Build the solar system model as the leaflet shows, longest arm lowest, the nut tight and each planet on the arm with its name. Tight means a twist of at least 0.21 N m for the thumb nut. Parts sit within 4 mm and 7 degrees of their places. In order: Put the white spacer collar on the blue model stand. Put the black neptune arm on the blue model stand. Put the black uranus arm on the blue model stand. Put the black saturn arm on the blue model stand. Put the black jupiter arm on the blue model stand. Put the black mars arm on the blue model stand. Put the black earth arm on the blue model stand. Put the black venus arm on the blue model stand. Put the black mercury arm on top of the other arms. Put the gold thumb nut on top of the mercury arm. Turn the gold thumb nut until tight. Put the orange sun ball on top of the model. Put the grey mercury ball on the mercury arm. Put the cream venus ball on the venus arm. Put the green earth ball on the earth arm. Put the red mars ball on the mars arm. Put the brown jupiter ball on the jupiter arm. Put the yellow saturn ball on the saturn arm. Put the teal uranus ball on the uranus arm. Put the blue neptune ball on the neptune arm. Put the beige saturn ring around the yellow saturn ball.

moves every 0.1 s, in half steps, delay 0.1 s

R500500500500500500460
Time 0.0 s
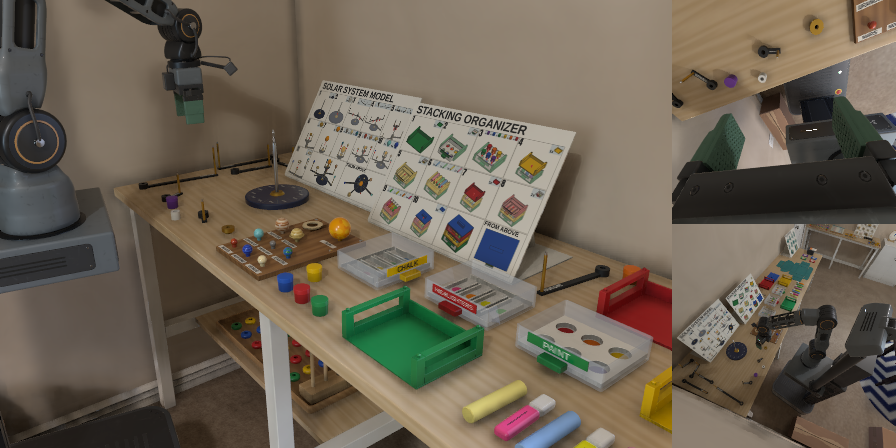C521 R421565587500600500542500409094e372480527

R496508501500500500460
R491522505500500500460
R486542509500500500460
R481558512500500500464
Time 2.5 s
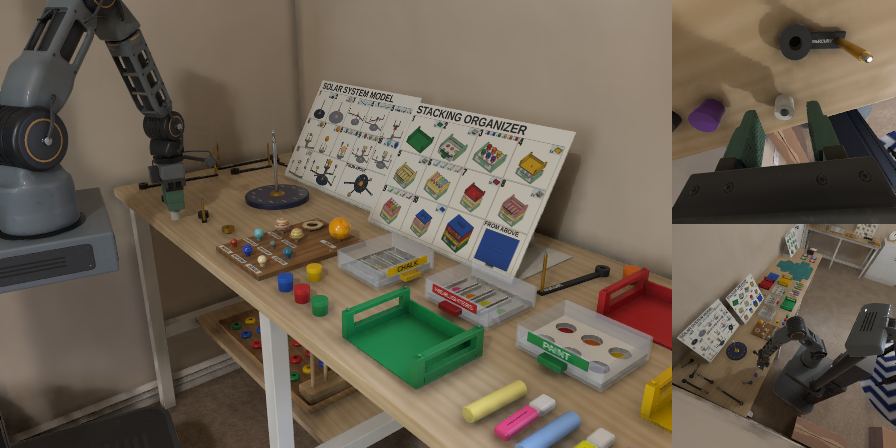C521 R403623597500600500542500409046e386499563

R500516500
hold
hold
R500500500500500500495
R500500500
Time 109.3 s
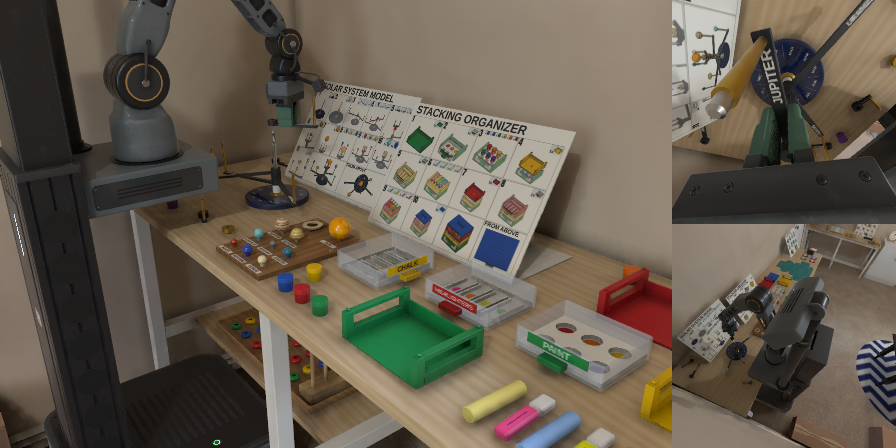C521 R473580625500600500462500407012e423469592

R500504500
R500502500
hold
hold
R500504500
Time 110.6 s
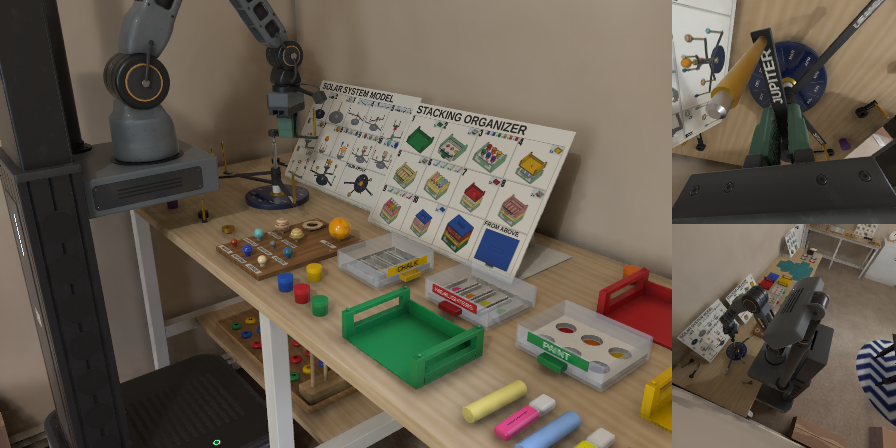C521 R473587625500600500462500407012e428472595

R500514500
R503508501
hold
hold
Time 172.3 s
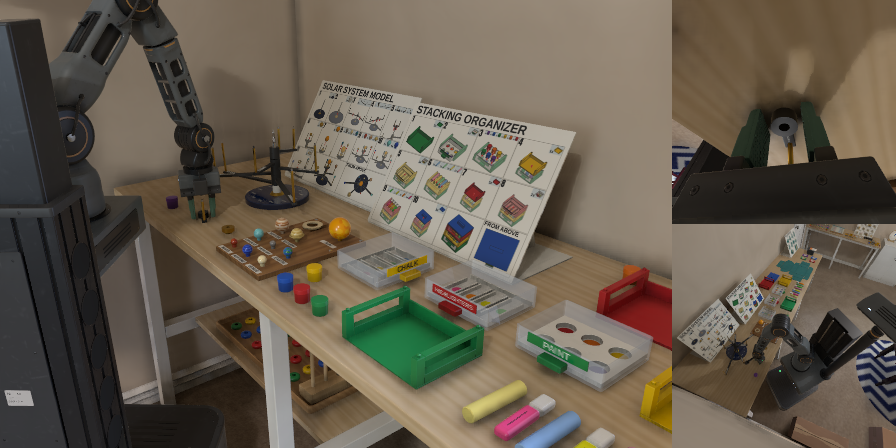C521 R419628599500600500596500526028e399499574

hold
hold
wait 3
R500488500
R500474500
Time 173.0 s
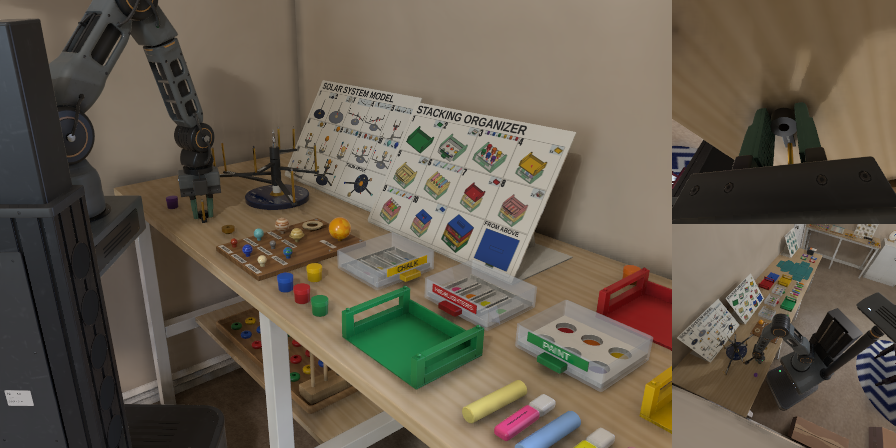C521 R419628599500600500596500526025e399499574

R500458500
R500450500
R503440501500504500500
R504434501500508500500
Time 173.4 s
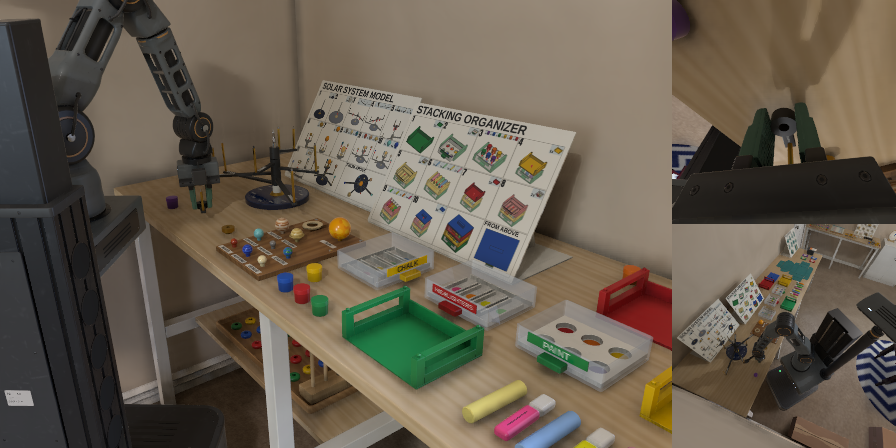C521 R420617599500600500597500525025e393493567

R508436504500518500500
R510442505498528501500
R511446507498534501500
R509446508500536500500
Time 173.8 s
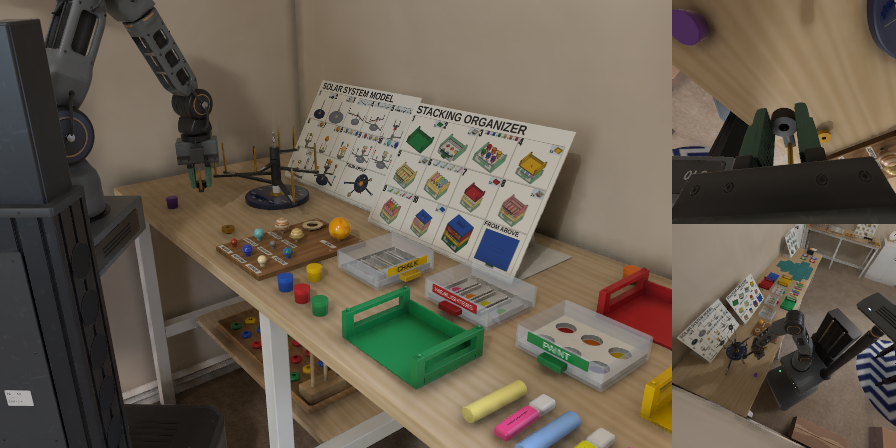C521 R421606600500600500599500511025e388488559

R509448508500536500500
R511448507500536500500
R513450507500536500500
R513456508500536500500
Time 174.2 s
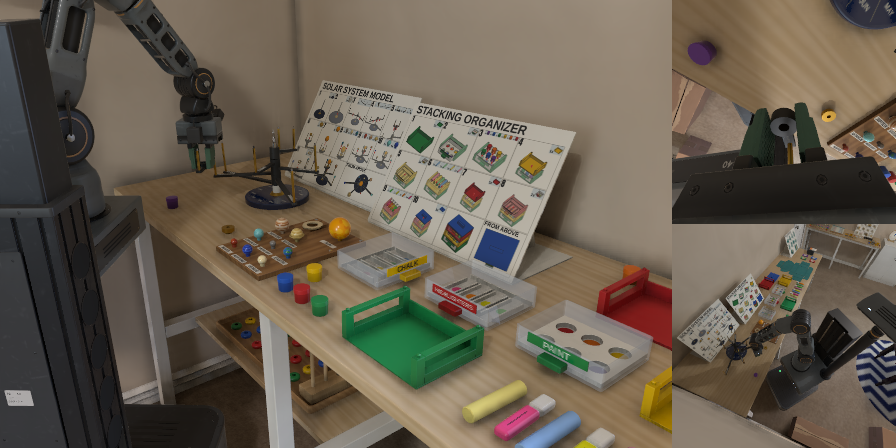C521 R423595601500600500599500485025e383486554

R514466512501536502500
R518476517500536500500
R520482517500536500500
R521484514500536500500
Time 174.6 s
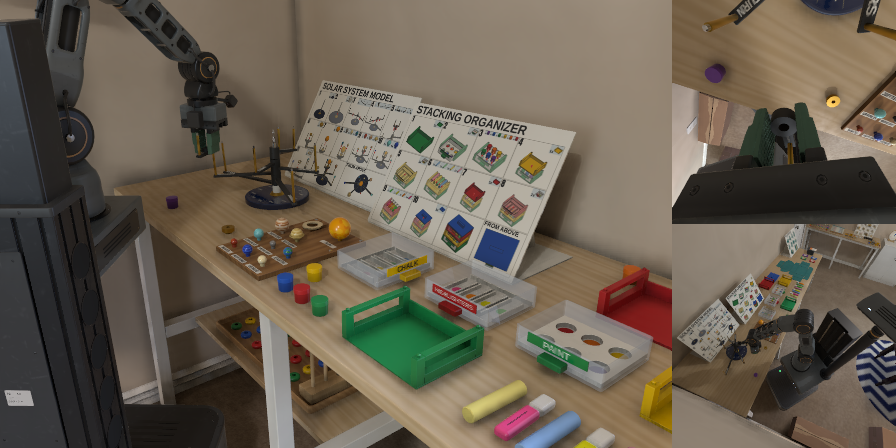C521 R426588604500600500591500460025e383485554

R523484514500536500500
R523484514500536500500
R521484514500536500500
R521484514500536500500
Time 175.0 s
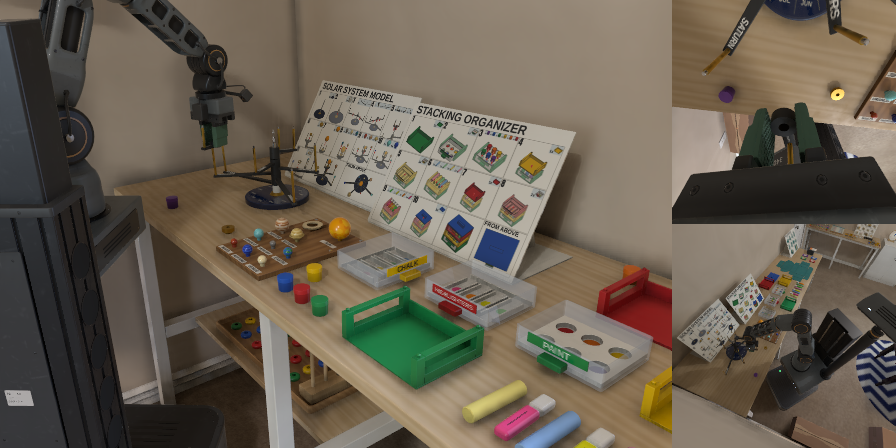C521 R432584607500600500575500434025e385486555

R522482516500534500500
R524482516500536500500
R522482516500536500500
R522484516500536500500
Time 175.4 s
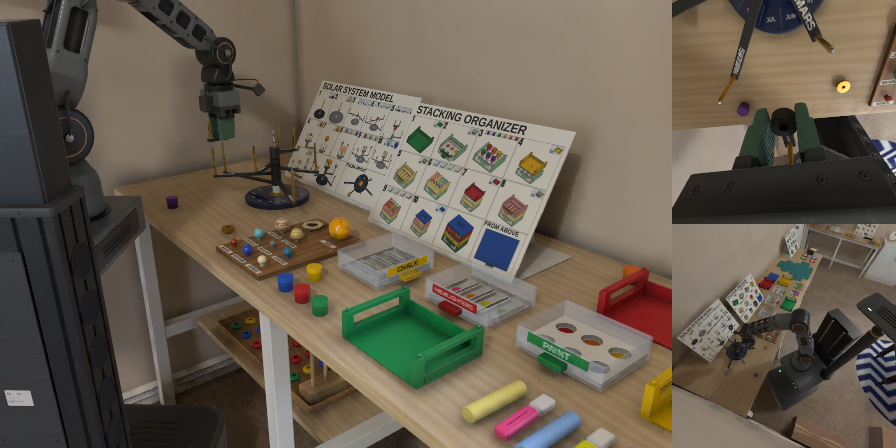C521 R436580610500600500556500417025e387487557

R522484516500536500500
R522486516500536500500
R522484516500536500500
R522484516500536500500
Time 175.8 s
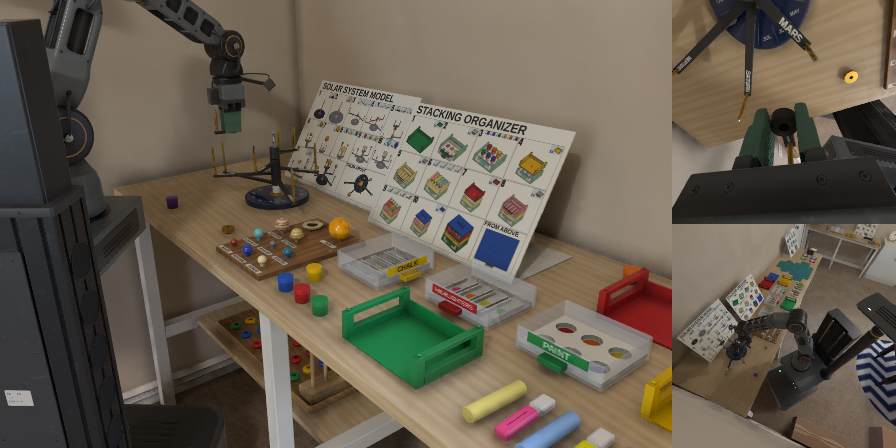C521 R441577614500600500532500405025e390488559

R522484516500534500500
R522486516500534500500
R527488519500536500500
R530492522500536500500
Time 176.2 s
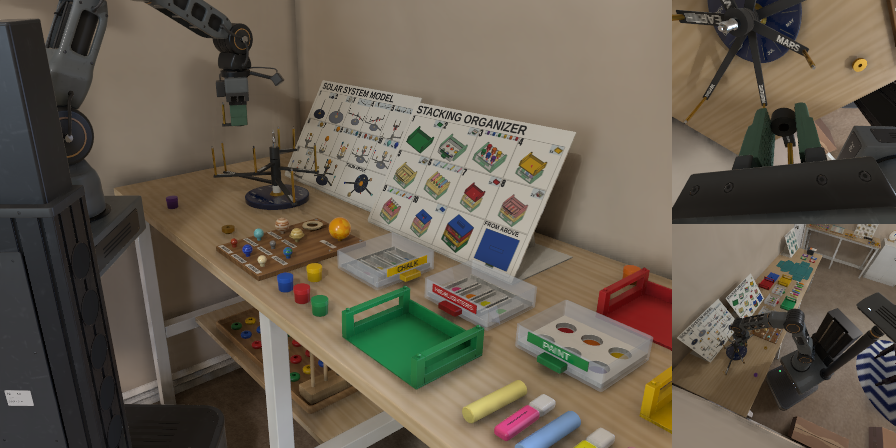C521 R446574617499600500507500400025e392490561

R534496523501536497500
R534498523501536497500
R534500523500536500500
R533498523500536500500
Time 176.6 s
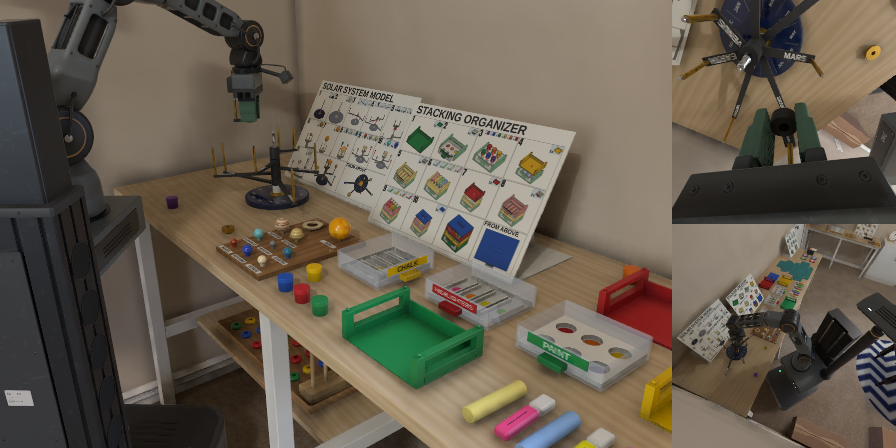C521 R453573622500600500481500402025e397494566

R533498523500536500500
R530498522500536500500
R529500520500532500500
R526502517500528500500
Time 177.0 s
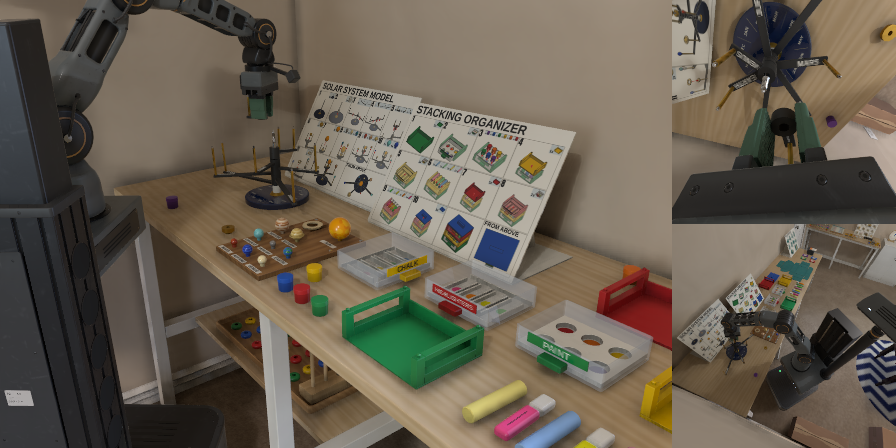C521 R459573626500600500459500409025e402498570

R521504514502522499500
R516508510502516499500
R508512504500508500500
R503516501
